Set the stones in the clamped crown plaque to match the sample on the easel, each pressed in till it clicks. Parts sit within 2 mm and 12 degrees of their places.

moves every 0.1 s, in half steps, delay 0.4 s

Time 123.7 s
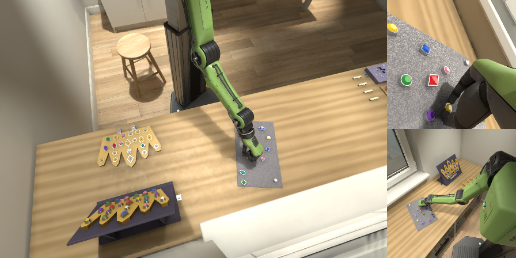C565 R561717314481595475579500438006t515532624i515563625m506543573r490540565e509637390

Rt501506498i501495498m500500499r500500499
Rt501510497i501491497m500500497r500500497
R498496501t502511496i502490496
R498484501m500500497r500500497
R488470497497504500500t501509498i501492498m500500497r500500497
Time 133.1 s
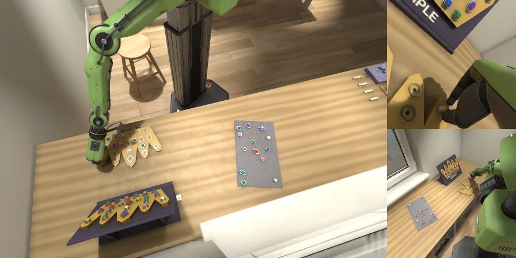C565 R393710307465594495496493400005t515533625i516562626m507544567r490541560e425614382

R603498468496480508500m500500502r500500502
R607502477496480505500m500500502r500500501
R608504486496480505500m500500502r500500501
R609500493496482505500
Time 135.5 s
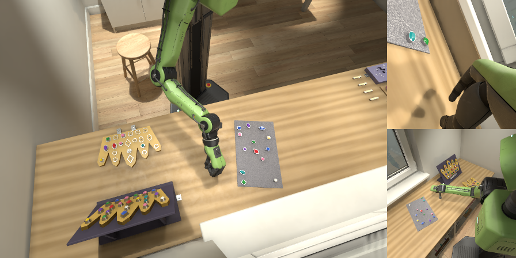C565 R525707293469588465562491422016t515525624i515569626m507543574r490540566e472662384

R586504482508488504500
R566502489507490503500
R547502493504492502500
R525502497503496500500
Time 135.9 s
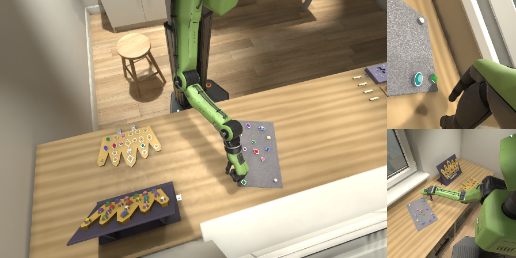C565 R546709288471590467570497429016t515525624i515569626m507543574r490540566e495662379

hold
R501500502500500500500
hold
R500502500
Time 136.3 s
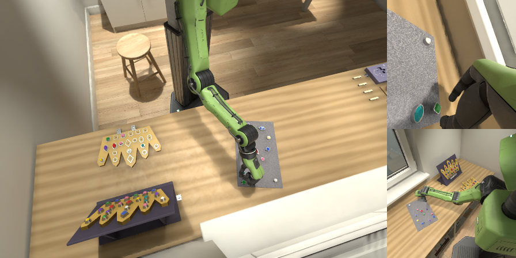C565 R554709287471590469573500432016t515525624i515569626m507543574r490540566e506659376

R496514495497496502500
R493528490495494504500
R493532493497494502500
R498526497t500501500i500497500
R500520500i500498500
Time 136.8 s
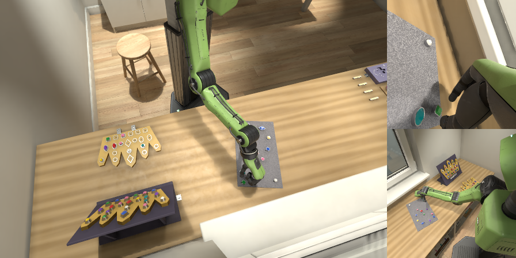C565 R554710287471590468574500433016t515525624i515569626m507543574r490540566e506659376

R500512500
R500506500
Rt500501500
hold
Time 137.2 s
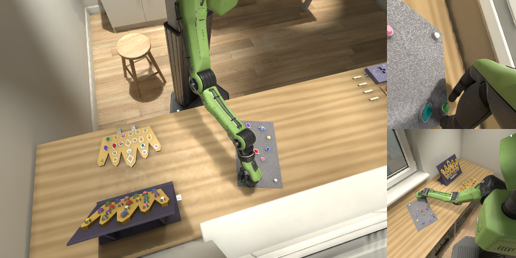C565 R553716285471589466576500435014t515526624i515567626m507543574r490540566e507659375

Rt500504500i500494500
Rt501505500
Rt501505500i501493500
Rt500505500i501492499
Rt500505500i501492499
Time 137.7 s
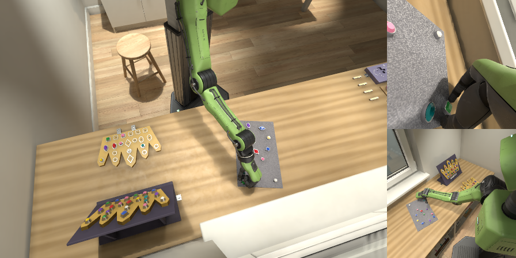C565 R554717285471589466576500435011t515528624i515565626m507543574r490540566e507658375

Rt500502499i501495498
R500504500t501507497i502491497m500500498r500500498
Rt501511496i502488496m500500497r500500497
Rt501510497i501490497m500500497r500500497
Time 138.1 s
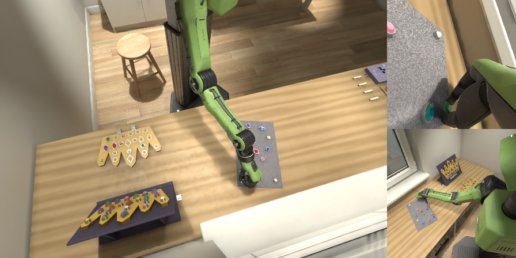C565 R554717285471589466576499435005t515532625i515560627m507543574r490540566e507658375

R498500501t501510497i501489496m500500497r500500497
R500486500m500500497r500500497
R499472498498500501500t501509498i501491497m500500497r500500497
R487464499488498497500t501505499i501495499m500500497r500500497
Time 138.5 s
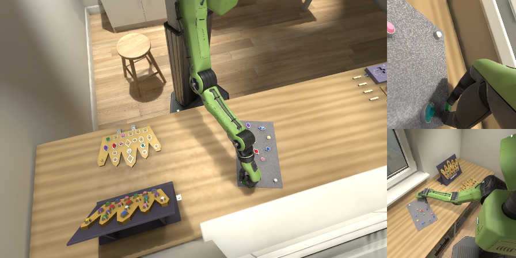C565 R554717285471589466576499435004t515532624i516559626m507544571r490541563e508658375

R470466502478496494500i501496499m500500497r500501498
R446472507471492491500t501506499i501495499
R425478512470490489500t501507498i501493498
R410492518471488491500t501508498i501492498
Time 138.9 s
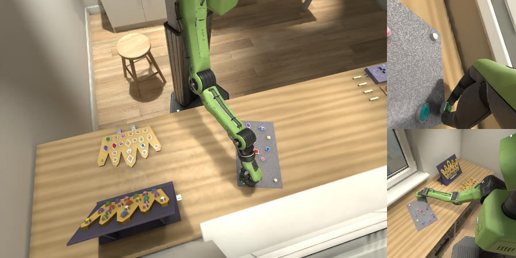C565 R553712285472588463576497435005t515531624i516559626m507544568r490541559e504660377

R401498520474486492500t501509497i501491497m500501499r500501499
R398500522480484492500i501490497m500501498
R398500522484482495500t501510497i502489496r500501498
R398500519488478497500t501511497m500500498
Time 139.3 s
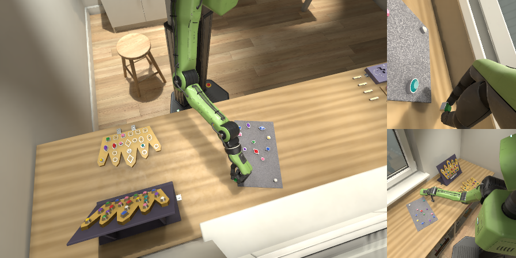C565 R538707287480580444579479443005t515532624i516559626m507544566r490541558e483664384

R399502517492476499500i502490497
R397500515497474500500t501509498i501492498
R396498513501472502500t501510497i501491497
R399496514504470505500t501510497i501490496
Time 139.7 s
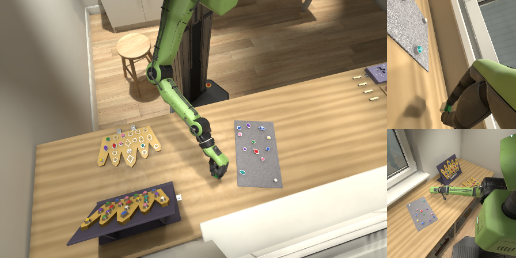C565 R517707291492573432585469457005t515532624i516559626m507545564r490543556e456657388

R403496513506472505500
R411496517507474507500
R420498519507476507500
R425498522509478506500
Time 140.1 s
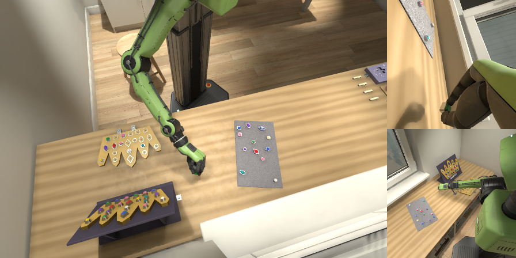C565 R496707294505572431592470476005t516532624i516559626m507545563r490543556e438641386

R427498526509480506500
R429498529510480507500
R431500530510482507500
R432498532510484507500
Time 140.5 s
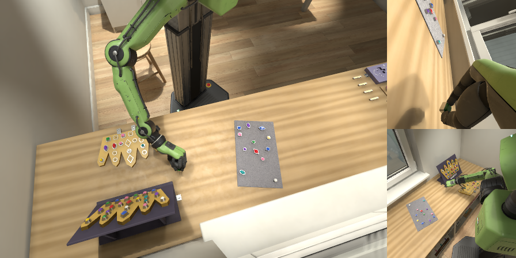C565 R479706299514576437596475491005t516532624i516559625m507545563r490543556e432629382

R433496534510484507500
R435496537509486506500
R436498541509486506500
R436498544510486507500
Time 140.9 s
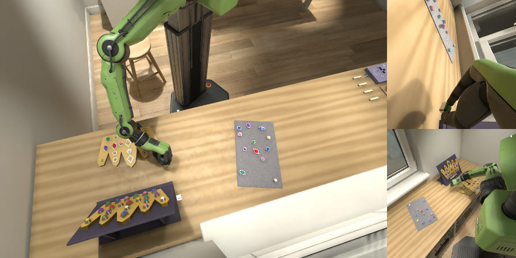C565 R464706306518582445598480503005t516532624i516559625m507545563r490543556e429622381

R437498546510488507500
R439500549509488506500
R442500552507488507500
R443500554507490507500i501492498
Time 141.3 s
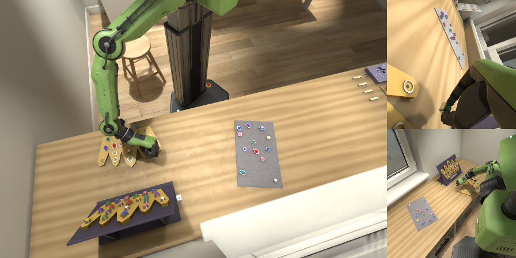C565 R450706314520586453598484512005t516532624i516559625m507545563r490543556e427617381

R444500555509490506500t501511497i502491497
R445502560509490506500t501507498i501494498
R447504560507492507500t500506499i501494499m500500501r500500501
R453504558507492507500t500505499i500495499m500500502
